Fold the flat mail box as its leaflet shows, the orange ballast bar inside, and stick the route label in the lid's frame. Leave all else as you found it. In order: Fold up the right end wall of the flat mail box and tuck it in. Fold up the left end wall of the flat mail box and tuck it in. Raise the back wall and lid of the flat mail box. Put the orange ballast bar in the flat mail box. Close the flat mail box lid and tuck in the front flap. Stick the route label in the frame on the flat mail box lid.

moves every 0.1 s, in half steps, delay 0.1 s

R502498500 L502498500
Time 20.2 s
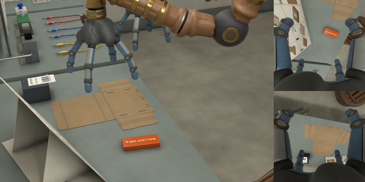C528 R500652653500600500471500404195t500390679i609500679m500609679r391500679e602603643 L466637540500600500529500596196t500610679i610500679m500390679r390500679e565601531

Li503500499r497500499
Li513500495r487500495
Li523500489r477500489
Li529500483r471500483
Li522500484r478500484
Li512500491r488500491
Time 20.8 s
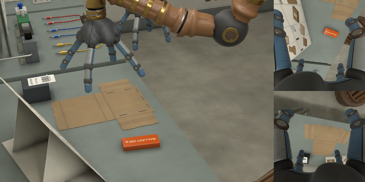C528 R500652653500600500471500404195t500390679i609500679m500609679r391500679e602603643 L466637540500600500528500596196t500610679i638500665m500390679r362500665e565601531

Li505500496r495500496
Li505500496r495500496
hold
Ri503500499r497500499
Ri513500494r487500494
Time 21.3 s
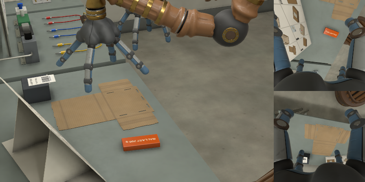C528 R500652653500600500471500404195t500390679i609500679m500609679r391500679e602603643 L466637540500600500528500596196t500610679i645500658m500390679r355500658e565601531

Ri523500489r477500489
Ri526500486r474500486
Ri521500486r479500486
Ri513500489r487500489
Ri505500496r495500496
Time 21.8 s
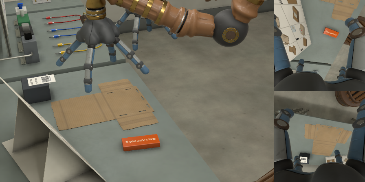C528 R500651653500600500471500404195t500390679i639500664m500609679r361500664e602603643 L466637540500600500528500596196t500610679i646500658m500390679r354500658e565601531

Ri507500494r493500494
Lt500499500m500501500
Rt500506500m500494500 L502494502500502502500t500494500m500506500e495496518
R504494500t500512500m500489500 L502488506500508502500t500488500m500512500e496492542
R502492502t500511500m500489500 L504488510500512500500t500489500m500512500e496488554
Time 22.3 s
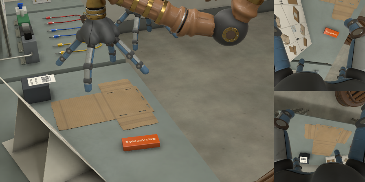C528 R500652653500600500471500404195t500392679i646500658m500608679r354500658e602603643 L466637540500600500529500596195t500607679i646500658m500393679r354500658e565601533

R502492502t500509500m500489500 L506490510498510500500t500491500m500511500e496488550
R502494502t500506500m500489500 L506490510498510500500t500494500m500511500e496490542
R502492500t500505500m500489500 L504488510498512500500t500495500m500511500e495490536
R502492500t500505500m500489500 L504488508498512500500t500495500m500511500e495490530
R502488502498500500500t500507500m500489500 L503482514498518502500t500493500m500511500e496486542
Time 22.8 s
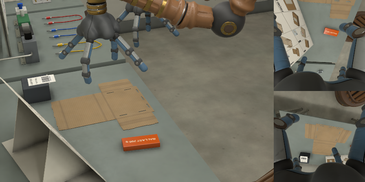C528 R500650653500600500471500404159t500408679i646500658m500587679r354500658e602603644 L467634543500600500541500591158t500591679i646500658m500414679r354500658e565599544

R502480502t500508500m500489500 L505470524496532502500t500492500m500511500e496478562
R502476504498500502500t500508500m500489500 L505462532496540502500t500492500m500512500e495472570
R502474504498500502500t500508500m500489500 L507460538496548502500t500492500m500512500e498474562
R502468504496500500500t500508500m500488500 L506462542496556502500t500492500m500512500e500478552
R500464504t500508500m500488500 L506468544496562504500t500492500m500512500e503484538
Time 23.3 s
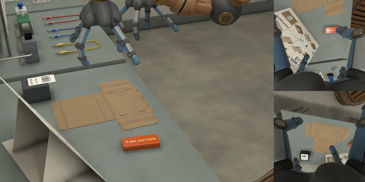C528 R500645654499600498471498404133t500419679i646500658m500572679r354500658e601602644 L467626549497600499567503574131t500580679i646500658m500429679r354500658e566594559

R500464504498500502500t500508500m500488500 L506476546496564504500t500492500m500512500e505492524
R502470502t500508500m500488500 L507484538498552504500t500491500m500512500e504498510
R502480502498500500500t500511500m500487500 L505492524500532502500t500489500m500513500
R502486500t500512500m500487500 L503498514500522502500t500488500m500513500
R496486500t500512500m500487500e489492518 L502498512500520502500t500488500m500513500
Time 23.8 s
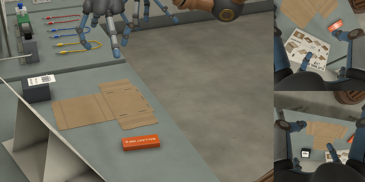C528 R500636655498600496471496404096t500436679i646500658m500551679r354500658e599601645 L468621561493600499595507531095t500564679i646500658m500450679r354500658e569593564

R494482498500500502500t500513500m500487500e490490540 L504498512500520502500t500487500m500513500
R500486502t500513499m500487499e496488558 L503498514500520502500t500487500m500513500
R506488504498500500500t500513499m500486499e498486564 L505496522500528502500t500487500m500513500
R506476504496500500500t500513500m500487500e493482568 L507496532500546504500t500487499m500513499
R504468506494500500500t500511500m500488500e489476570 L506498542500558504500t500487499m500514499
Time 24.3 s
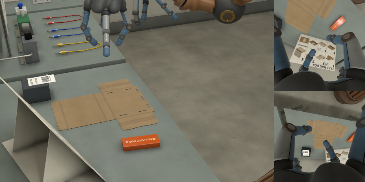C528 R499633655498600496471495404055t500456679i646500658m500531679r354500658e598599656 L468620566491600500599509506054t500543679i646500658m500469680r354500658e570594562

R502466506t500512500m500487500e487474568 L506500544502562504500t500487500m500513500
R500466508494500502500t500512500m500491499e488474558 L504500544502564504500t500489500m500506500
R498466510492500502500t500512500m500494499e488476546 L504500542502564506500t500488500m500506499
R496466512490500502500t500512500m500496500e488476540 L506498544504562504500t500488500
R493474518488500504500t500509500m500499500e491480536 L506498542506562504500t500495500m500503499
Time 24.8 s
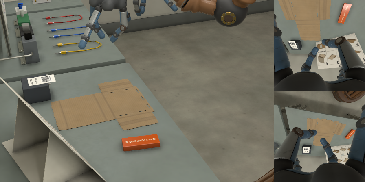C528 R498624658497600491471490405022t500476679i646500658m500517679r354500658e597593672 L469621579489599507584514447020t500523679i646500658m500483679r354500658e571596560

R493482524486500503500t500504497i499500501m500490496r501500501 L504498544506562504500t500494496i497500503m500513494r503500503
R493492528484500503500t500502500i499500500m500498500r501500500 L504500544506562502500t500496500i500500499m500501501r500500499
R491496530482500505500t500502500m500498499 L504498544506564502500t500495498i499500501m500505497r501500501
R491498530482500505500t500508497i498500502m500493495r502500502 L504498542506564502500t500491496i495500504m500510494r505500504
R493498526484500505500t500501500i504500497m500502501r496500497 L507500538506556502500t500502501i501500499m500497502r499500499
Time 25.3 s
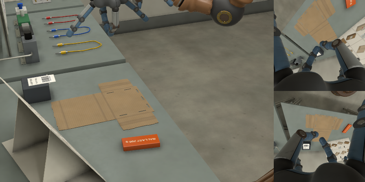C528 R495621665493597476472475407009t500484678i641500662m500512678r359500662e597591678 L470621593494598517537518409003t500514677i645500658m500491676r355500658e568595559

R493498522488500506500t500499500m500501501 L505498530504542502500t500500501i499500500m500500501r501500500
R495498514492500504500t500502499i501500499m500496498r499500499 L503498522504534500500t500496498i494500505m500504497r506500504
R498498512492500504500t500507496i495500504m500489493r505500504 L501496518504532500500t500501501i503500498m500494502r497500498e489480530
R495498514492500504500t500506497i492500507m500491495r508500507 L503498520504534500500r496500497e500470564
R495498518490500504500t500502499i492500506m500497498r508500506 L505498528504538500500r495500496e503462578
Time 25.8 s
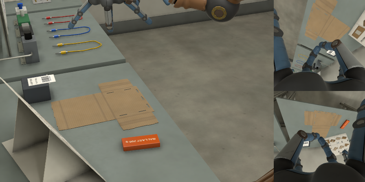C528 R493621670490593466473464410000t500489675i638500664m500505674r362500664e598590681 L471621601501598522499522402003t500512677i643500660m500490676r356500660e565592561

R497500518490502504500i494500504m500499500r506500504 L507498530502538500500t500501501e497462566
R497498514492500504500t500501500i495500503r505500503 L505498522502530500500r497500497e494468544
R500498508496500502500t500501500i494500504m500499500r506500504 L504498510500518502500e493478526
Rt500496503i512500490m500509504r488500490 L502498500500508502500e494488512
R500498494500500500500i517500487r483500487 L502498496
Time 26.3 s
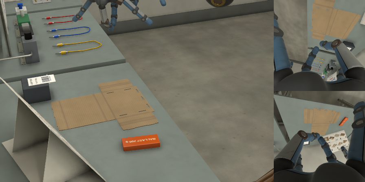C528 R492621675487591459474457413000t500489676i629500671m500506675r371500671e598589683 L472621608507597523472524407010t500515679i645500658m500485678r356500659e566585576

Rt500497502i513500490m500507504r487500490
Ri507500494m500503502r493500494
Ri502500498r498500498
hold
R504496496 L502496496e494492510
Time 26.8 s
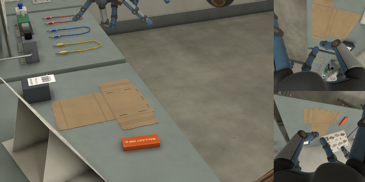C528 R492621674488590459474457413010t500485679i645500658m500515679r355500658e598589683 L472621607507597523472524407010t500515679i645500658m500485678r356500660e566585576

Le496490512
L504498496
hold
hold
hold
R502498498 B500497503
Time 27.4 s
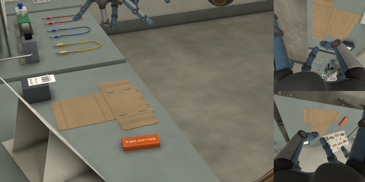C528 R492621674488591459474457413010t500485679i646500658m500515679r354500658e598589682 L472620607507597523472524407010t500515679i645500658m500485678r356500660e566584577

B500491508
L502498498 B501484513
B501477518
B501470524
B502464529
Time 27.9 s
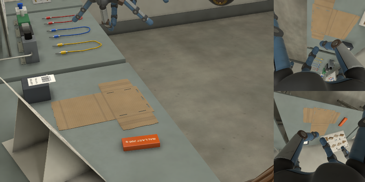C528 R490620674489591459477458412010t500485679i646500658m500515679r354500658e596589687 L472620606506597524476524406010t500515679i645500658m500485678r356500660e568584580

B502460533
B502455537
B503451541
B504448544
B504445546
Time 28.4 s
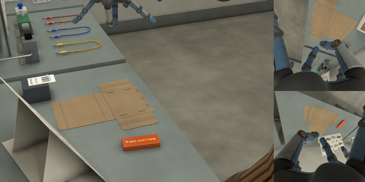C528 R482621675495591458489458410010t500485679i646500658m500515679r354500658e585589702 L474620605503597524489524404010t500515679i645500658m500485678r356500660e572584592

B504443547
B504443548
B504443548
B503443547
B503445545
